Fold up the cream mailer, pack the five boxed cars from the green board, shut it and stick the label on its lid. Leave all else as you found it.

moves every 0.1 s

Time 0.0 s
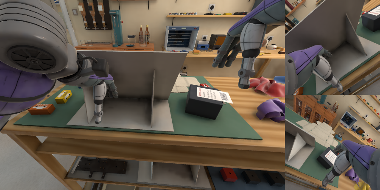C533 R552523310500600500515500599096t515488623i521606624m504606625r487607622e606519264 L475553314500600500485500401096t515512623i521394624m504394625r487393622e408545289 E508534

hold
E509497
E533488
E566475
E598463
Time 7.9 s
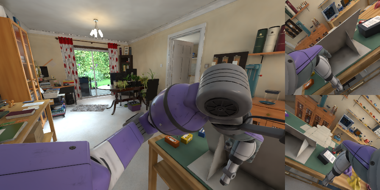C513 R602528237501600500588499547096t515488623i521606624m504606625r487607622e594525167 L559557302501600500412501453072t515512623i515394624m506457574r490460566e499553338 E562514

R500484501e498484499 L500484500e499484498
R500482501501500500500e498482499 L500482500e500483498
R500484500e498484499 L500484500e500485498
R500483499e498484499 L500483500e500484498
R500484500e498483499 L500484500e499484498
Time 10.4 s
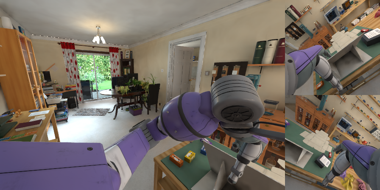C513 R611533242500600500588500547096t515488623i521606624m504606625r487607622e597527169 L568562307500600500412500453072t515512623i515394624m506457574r490460566e504559338 E562514

B501520500
B501524500
B500527500
B501531500
B501533500
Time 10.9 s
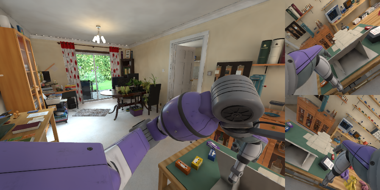C513 R611533242500600500588500547096t515488623i521606624m504606625r487607622e597527169 L568562307500600500412500453072t515512623i515394624m506457574r490460566e504559338 E562514

B501534500
B501536500
B501537500
B501537500
B501537500
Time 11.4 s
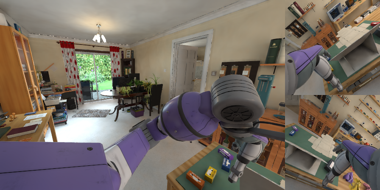C513 R611533242500600500588500547096t515488623i521606624m504606625r487607622e597527169 L568562307500600500412500453072t515512623i515394624m506457574r490460566e504559338 E562514

B501535500
B501534500
B501532500
B500529500
B500526500
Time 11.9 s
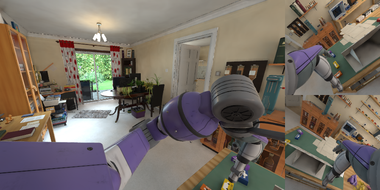C514 R611533242500600500588500547096t515488623i521606624m504606625r487607622e597527168 L568562307500600500412500453072t515512623i515394624m506457574r490460566e504559337 E562514

B501523500
B501519500
B500515501
B500510501
B500505500
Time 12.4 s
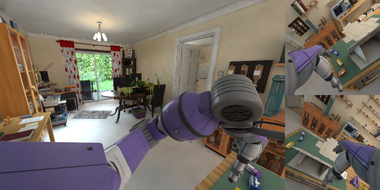C514 R611532242500600500588500547096t515488623i521606624m504606625r487607622e597527168 L568562307500600500412500453072t515512623i515394624m506457574r490460566e504559337 E562514

B500502499
B500503499
B501506498
B501509497
B501513496
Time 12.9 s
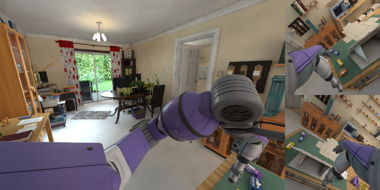C513 R611533242500600500588500547096t515488623i521606624m504606625r487607622e597527169 L568562307500600500412500453072t515512623i515394624m506457574r490460566e504559338 E562514

B501516496
B502519494
B502522493
B502525492
B502527492
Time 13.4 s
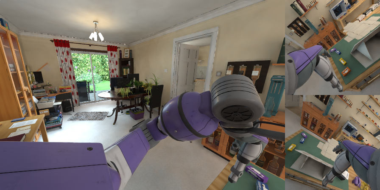C513 R611533242500600500588500547096t515488623i521606624m504606625r487607622e597527169 L568562307500600500412500453072t515512623i515394624m506457574r490460566e504559338 E562514

B502529491
B503531490
B503533490
B503535490
B503536489
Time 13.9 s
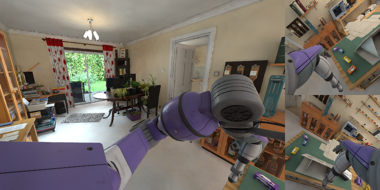C513 R611533242500600500588500547096t515488623i521606624m504606625r487607622e597527169 L568562307500600500412500453072t515512623i515394624m506457574r490460566e504559338 E562514

B503536489
B504538488
B504538488
B503538488
B503539488
